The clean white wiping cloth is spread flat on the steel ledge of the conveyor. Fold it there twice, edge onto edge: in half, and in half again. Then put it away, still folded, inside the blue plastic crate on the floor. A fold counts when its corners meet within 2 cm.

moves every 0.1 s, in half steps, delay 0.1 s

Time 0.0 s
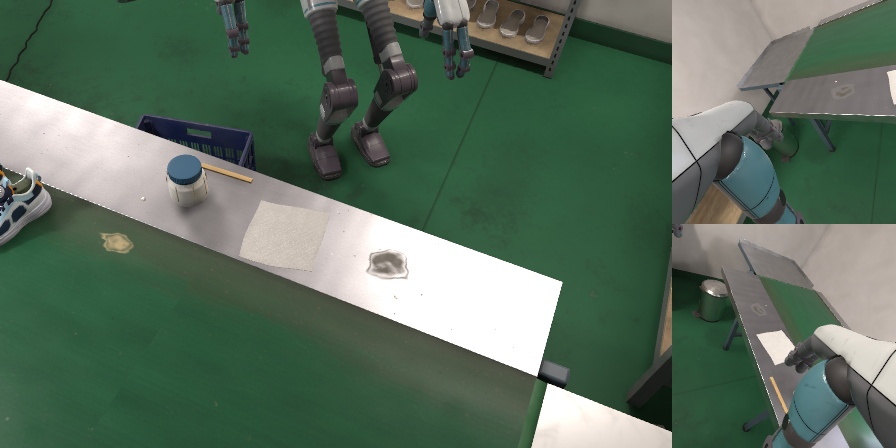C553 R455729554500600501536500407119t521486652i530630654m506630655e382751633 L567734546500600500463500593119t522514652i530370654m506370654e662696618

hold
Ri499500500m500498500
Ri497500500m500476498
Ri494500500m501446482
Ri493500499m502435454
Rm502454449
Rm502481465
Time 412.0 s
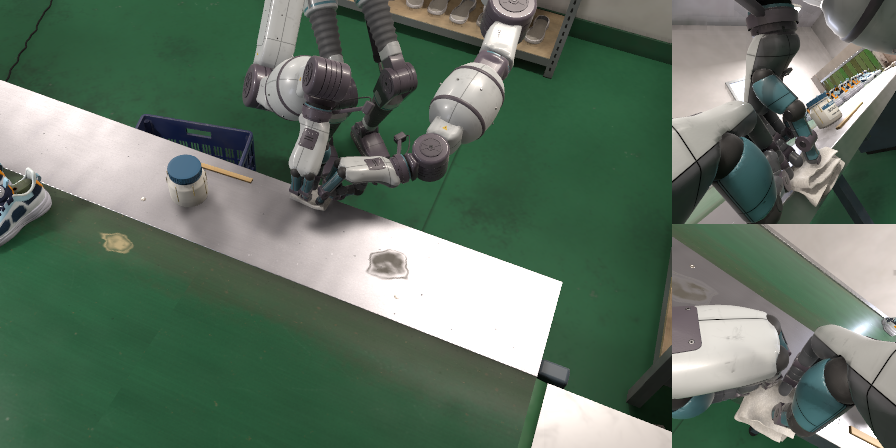C553 R500790494500600501459501409003t521541653i524576654m509554591e468808595 L507792487436573477569568525000t530445600i526440654m508446593e615747597

Rt500501500i500501500 L499502498
R499502498 L499502498
Li500501500
Li500502500
Li500501500
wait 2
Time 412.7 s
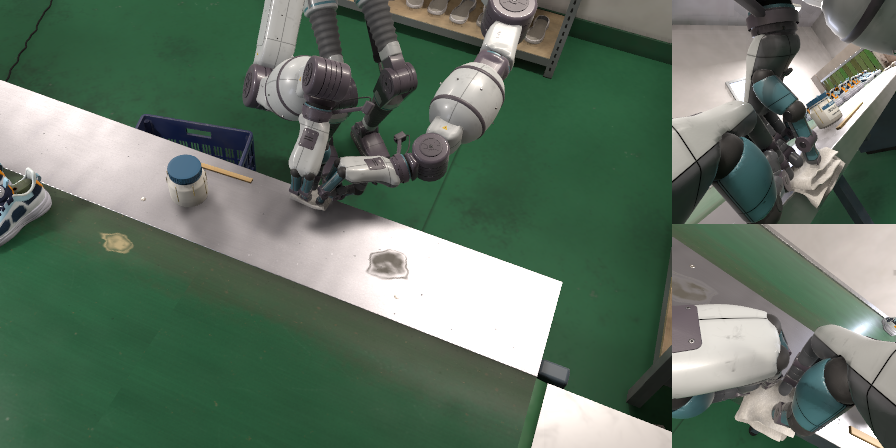C553 R500790494500600501459501409002t521542653i524576654m509554591e468808595 L507792487436573477569568525000t530445600i526440654m508446593e616747597

Li500502499
R500492500498500501500t500498500i500503501
R500474503494500502500t500490500i499510501m500500501 Li500501500
R502464509484500505500t500481500i498517500 Li500502500
R506474518474500509500t500480500i498517500 Li500501500
R511488524468500514500t500486500
R512498529468500517500
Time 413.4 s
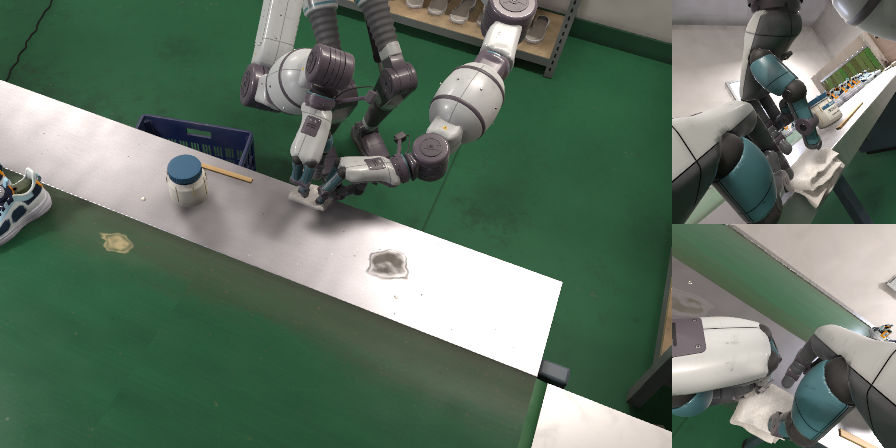C553 R501784496495599487459486410031t521523653i522594655m509554592e465811599 L507792487436573477569568525000t530446600i526440654m508446593e616747597

R512500529468500517500
R513502528465500517500
R512506526465500517500
R510508523468500517500
R509510518466500515500e456514551
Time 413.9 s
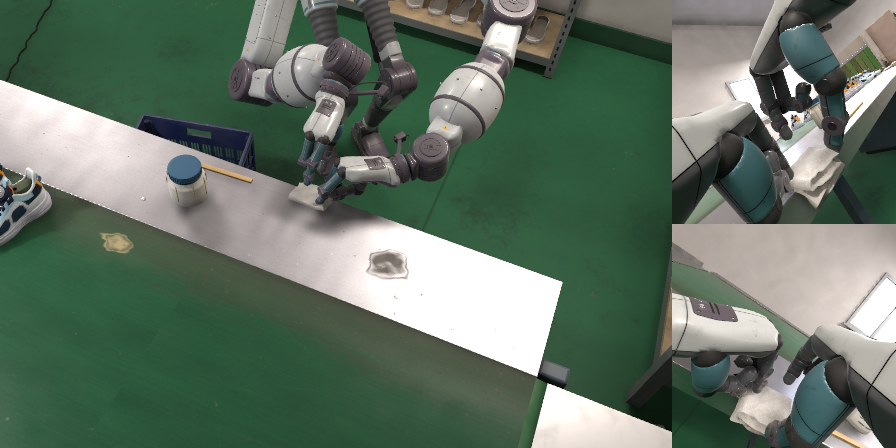C553 R503783502482589459463455419036t521519653i522597655m509554592e457816610 L507792487436573477569568525000t530446600i526440654m508446593e616747597

R509516518465500517500
R509522518465500517500
R506526515465498517500
R506532511465498517500
R503540508465500517500e469506546
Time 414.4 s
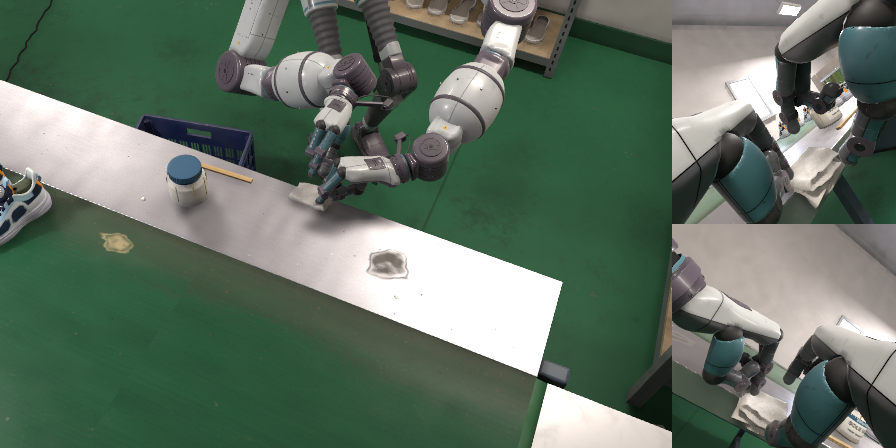C553 R505786506469566431473425440036t521519653i522597655m509554592e446820627 L507792487436573477569568525000t530446600i526440654m508446593e616747597

R500546497469500516500e474502535
R497550482472500513500e481500522
R491542469480500510500
R483524460
R483506465
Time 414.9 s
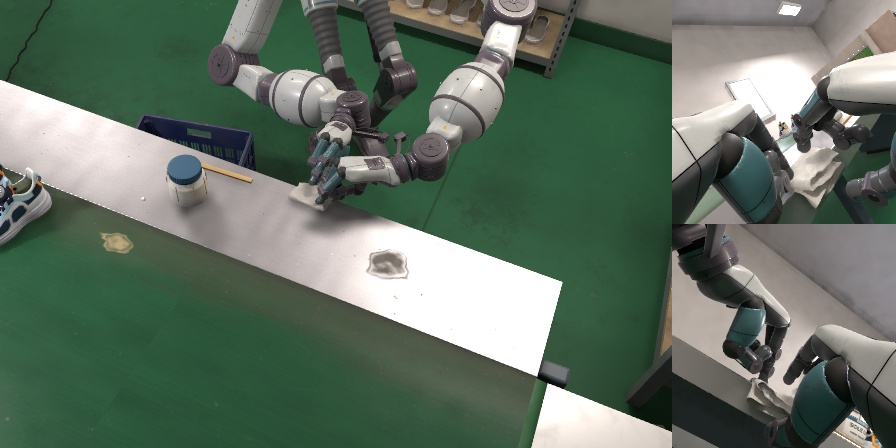C553 R504796503462544419482410460036t521519653i522597655m509554592e442821632 L507792487436573477569568525000t530446600i526440654m508446593e616747597

R492500483
hold
hold
hold
R498498501t500504500i500498500
R500496503499498498500t500507500i500494500
